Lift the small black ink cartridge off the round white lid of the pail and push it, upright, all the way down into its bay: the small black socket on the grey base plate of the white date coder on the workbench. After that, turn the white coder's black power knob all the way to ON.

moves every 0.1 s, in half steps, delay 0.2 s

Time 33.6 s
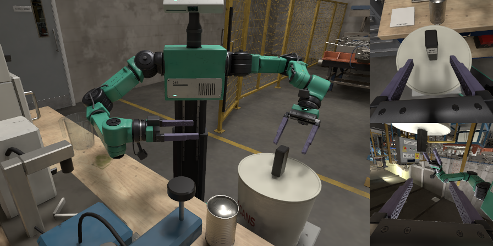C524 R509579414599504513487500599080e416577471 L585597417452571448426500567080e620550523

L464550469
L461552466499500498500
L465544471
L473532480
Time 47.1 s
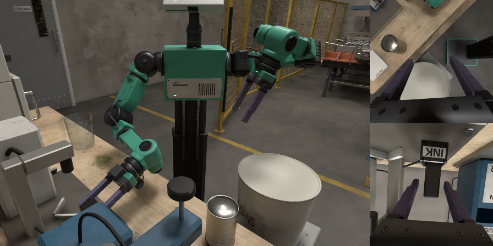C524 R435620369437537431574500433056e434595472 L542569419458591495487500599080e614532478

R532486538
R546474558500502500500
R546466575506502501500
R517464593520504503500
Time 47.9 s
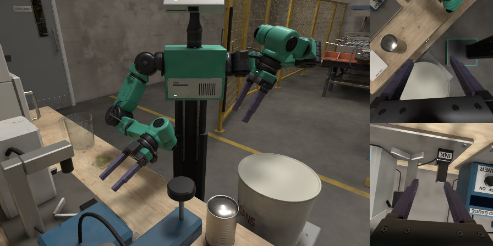C524 R441611395435547441572513432056e428596482 L542569419458591495487500599080e614532477

R393492584552512507500e468484535
R394496578549512507500e508516546
R392508572545512508500e529532548
R391532551533510506500e510514542
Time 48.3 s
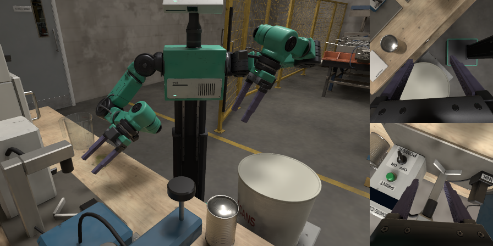C524 R418609413429562466566541437056e421594492 L542569419458591495487500599080e614532477

R397550524522506504500
R413554505
R433550496504502502500
R452538495
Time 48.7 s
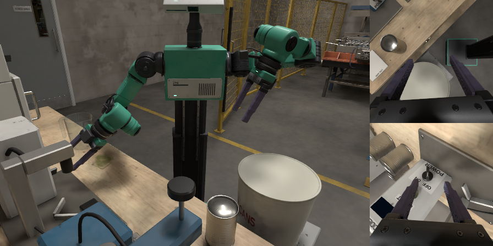C524 R398615422426565483562556444056e422595499 L542569419458591495487500599080e614532477

R469524495498500501500
R486510500
R497502502
hold
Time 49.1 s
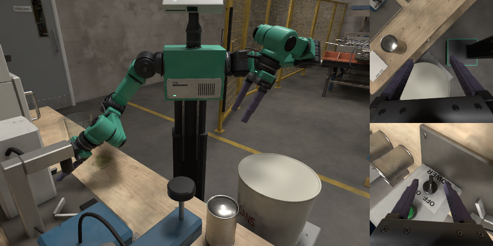C524 R386625420425565485561557445056e420594501 L542569419458591495487500599080e614532477

hold
R500498503500500500460
R500498503500500500460
R501498502500500500460
R501498502500500500460
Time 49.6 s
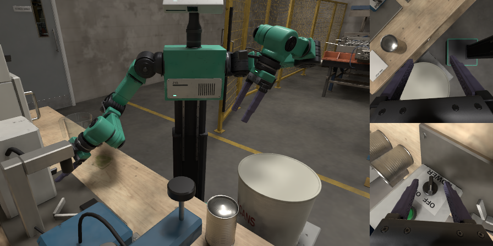C524 R386625420425565485561557444056e420594501 L542569419458591495487500599080e614532477

R500500503500500500477
hold
hold
hold
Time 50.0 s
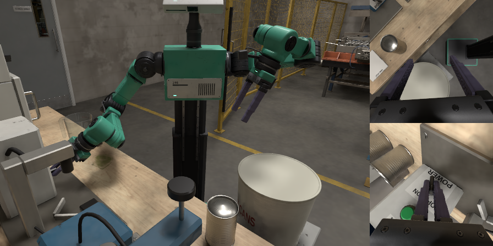C524 R386624420425565485560557444009e420594501 L542569419458591494487500599080e614532477

R502502499498500497500
R502500499490500490500
R502502499483500483500
R500500500478500476500
R502500499476500473500
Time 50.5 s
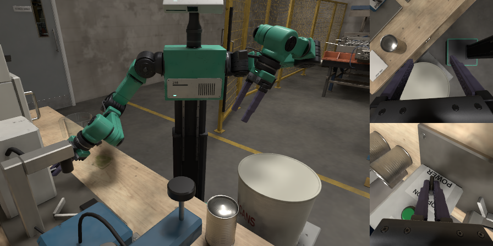C524 R386624420430569481564549441009e421594504 L542569419458591494487500599080e614532477

R502500499476500473500
R502500499476500473500
R502500499474500474500
R502500499473500473500
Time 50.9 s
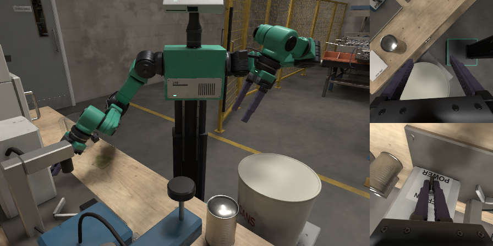C524 R386625420446577467572522434009e424596511 L542569419458591495487500599080e614532477

R502500499473500473500
R502500499474502474500e519504526
R502500499474502474500
R502500499474500474500
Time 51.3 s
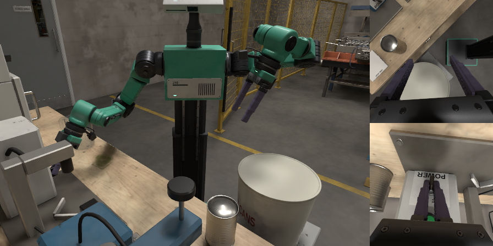C524 R387625420461579453574496433009e428598516 L542569419458591495487500599080e614532477

R502500499474500474500
R502500499474502474500
R502500499476502473500
R502500499477502475500
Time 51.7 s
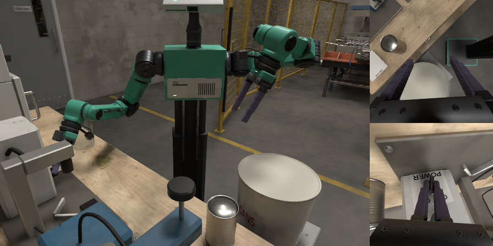C524 R387625420479574436569464437009e433599521 L542569419458591495487500599080e614532477

R502500499479502478500
R502500499483502483500
R502500499489502488500
R502500499493502493500
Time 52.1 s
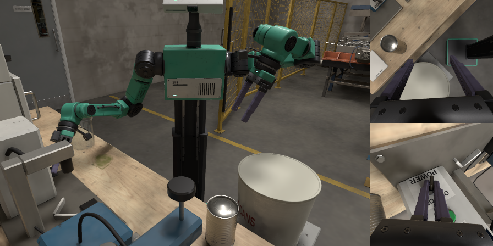C524 R387624419491566425562445444009e435599523 L542569419458591495487500599080e614532477

hold
hold
R502500499495500496536
hold
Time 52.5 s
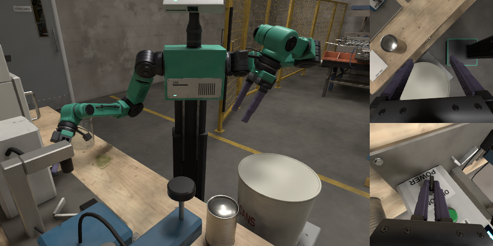C524 R387624419492564423559441445009e436600523 L542569419458591495487500599080e614532477

hold
hold
R501496504
R502488516
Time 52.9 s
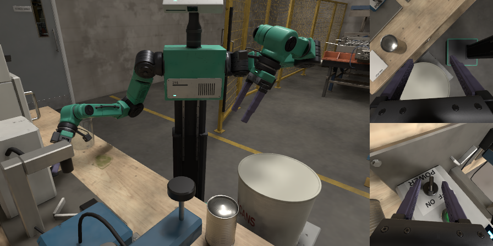C524 R387625419493563422558439446045e437600523 L542569419458591495487500599080e614532477

R505476531
R504466544
R504458551
R505462548
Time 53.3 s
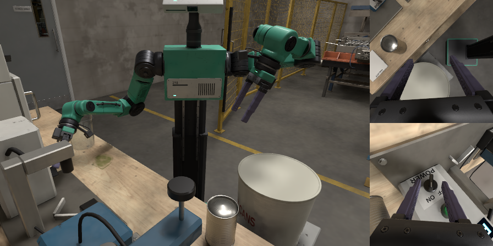C524 R388621423493562422558439446045e438599525 L542569419458591495487500599080e614532477

R504472537
R502482523
hold
hold
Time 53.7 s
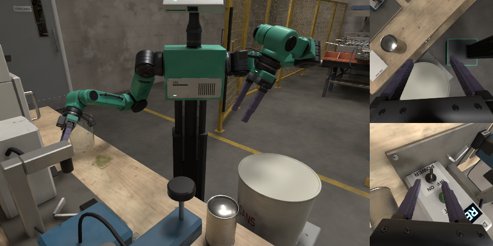C524 R388614433493562422558439446045e440597532 L542569419458591495487500599080e614532477

hold
hold
hold
hold
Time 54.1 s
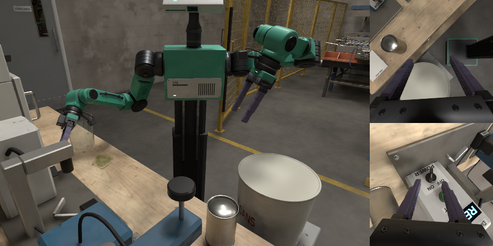C524 R388614433493562422558439446045e440597532 L542569419458591495487500599080e614532477

hold
hold
hold
hold
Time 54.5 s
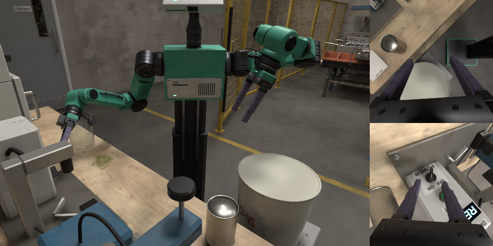C524 R388614433493562422558439446045e440597532 L542569419458591495487500599080e614532477

hold
hold
hold
hold
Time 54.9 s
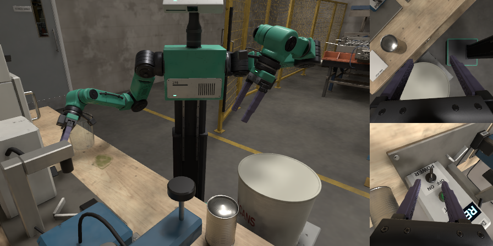C524 R388614433493562422558439446045e440597532 L542569419458591495487500599080e614532477

done
